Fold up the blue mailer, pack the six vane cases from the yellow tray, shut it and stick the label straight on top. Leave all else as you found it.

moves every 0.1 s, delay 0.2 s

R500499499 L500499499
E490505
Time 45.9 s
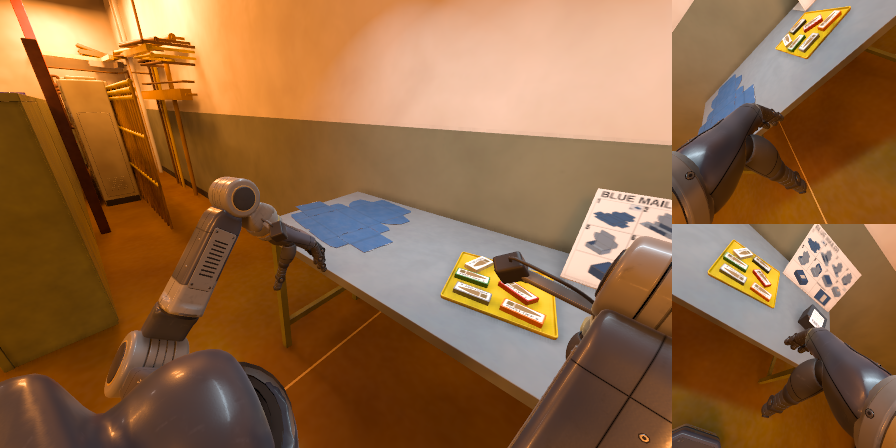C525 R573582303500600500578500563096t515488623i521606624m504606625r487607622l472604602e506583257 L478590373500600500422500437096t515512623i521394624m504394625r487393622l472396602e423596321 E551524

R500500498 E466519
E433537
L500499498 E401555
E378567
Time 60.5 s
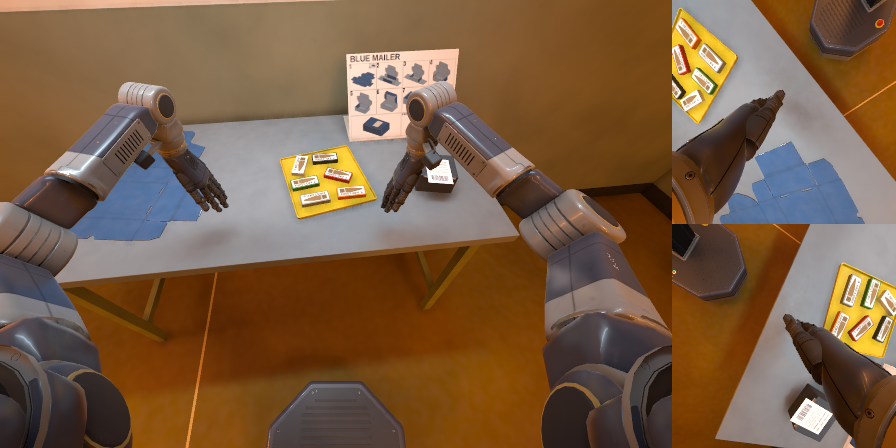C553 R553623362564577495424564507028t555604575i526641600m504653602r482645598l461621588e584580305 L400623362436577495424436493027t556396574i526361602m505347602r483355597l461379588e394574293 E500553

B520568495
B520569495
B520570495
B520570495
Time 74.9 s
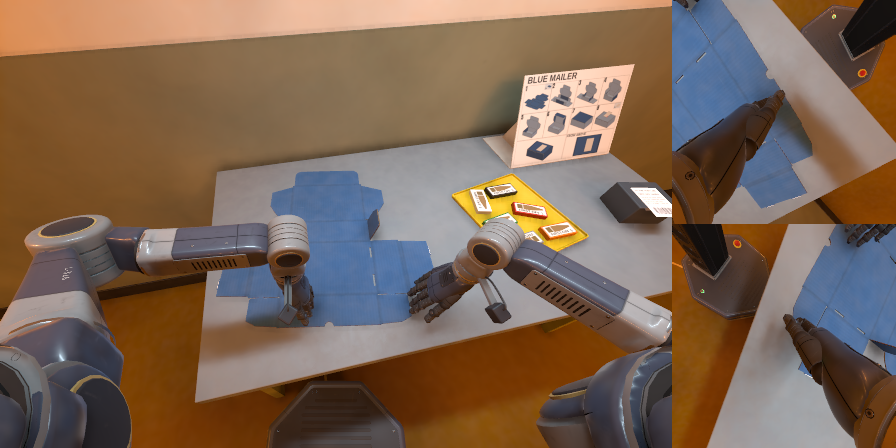C553 R568653305551586498414551506026t555604574i527644597m505647610r482645598l460621588e618589254 L463646302429570492430429491026t556396574i527360601m504350606r483355597l461379588e404585300 E500553

R499511500499499508500m498515480 Lm499490486
R499511500500500508500m498515479
R498511500500500508500m498515478 Lm499490486
R498511500500499508500m498515478 Lm499491489
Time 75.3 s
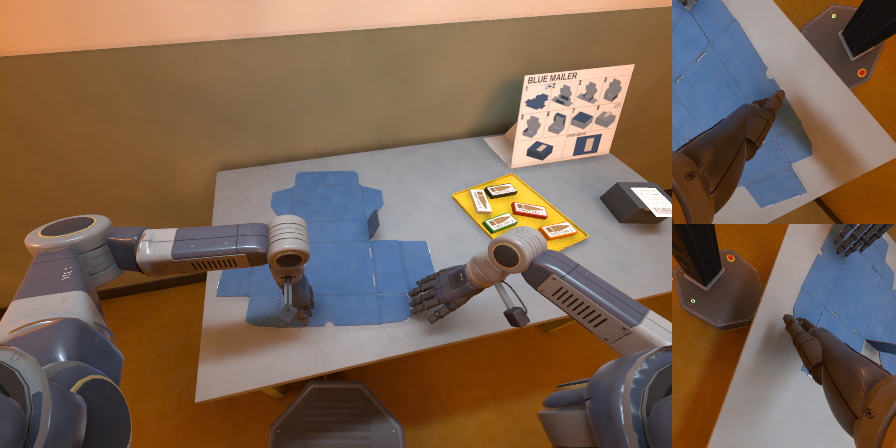C553 R570656305537593499407537506027t555604574i527644597m505648608r482645598l460621588e618592245 L462646302429570492431429491026t556396574i527360601m504349604r483355597l461379588e404585300 E500553

R498511500500499509500m498515478 Lm499490487
R497510500499499509500m498514478 Lm499489487
R495508500499499508500m498512479
R494500501500500503500m499505489 Li500497496m499491489
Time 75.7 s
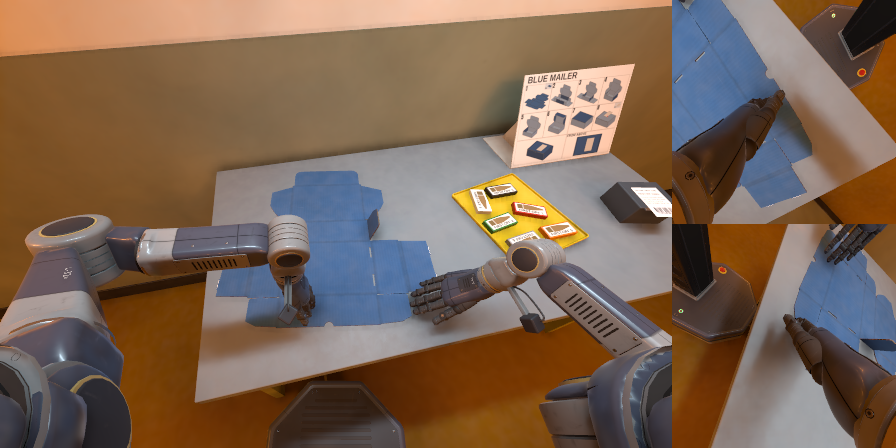C553 R571661305522598499403522506031t555604574i527644597m503657598r482645598l460621588e616595239 L462646302429570492431428491027t556396574i527360601m504347601r483355597l460379588e404585300 E500553

R490490500m500502493l500499500
R487482499m501500499 Lm499492489
R485477499500500499500m501499501
R480474499500500497500m501498503l499504495 Lm498492490
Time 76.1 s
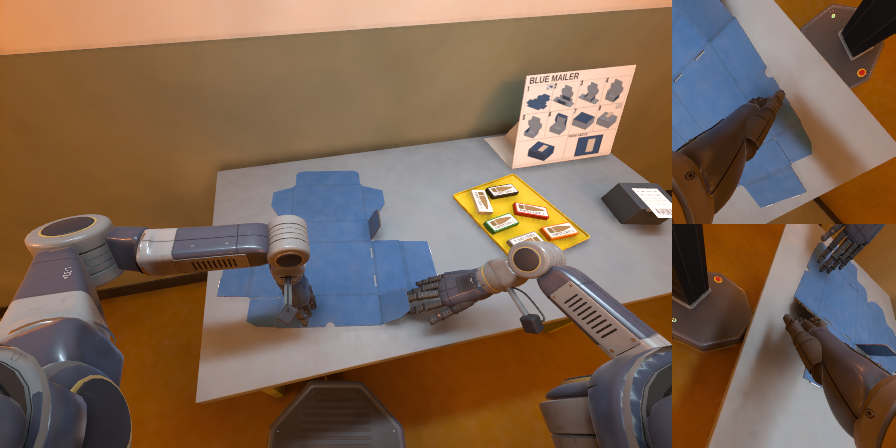C553 R567658305519598499402519506034t555604574i527644597m503661588r482645598l461619590e617595239 L463646302429570492431429491028t556396574i526360601m505346600r483355597l460379588e405585299 E500553

R475474499500500494500m501498503e505489525 Lm499494491
R469478499499500493500m501499504e503490534 Lm499495493
R465484499499500493500m501499503
R462494498500500493500m501499503 Lm499499498
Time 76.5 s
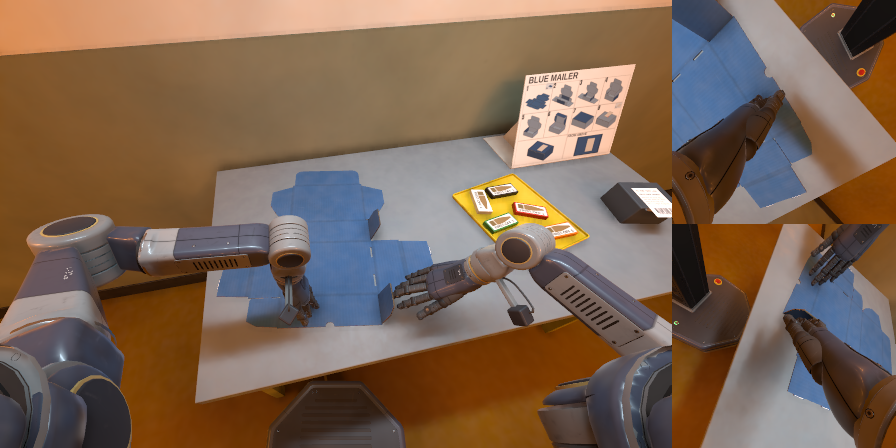C553 R557647304527596498404527506032t555604574i527644597m504658594r482645598l460620588e618592249 L463647302428569492431428491031t556396574i526360601m504340593r483355597l460379588e405585299 E500553

R462504498500500493500m501499502 Lm499500499
R466515498500500495500m501499502
R475519499500500497500 L500501501m499502503
R494494499500500498500m500500501 L500487506m499503505
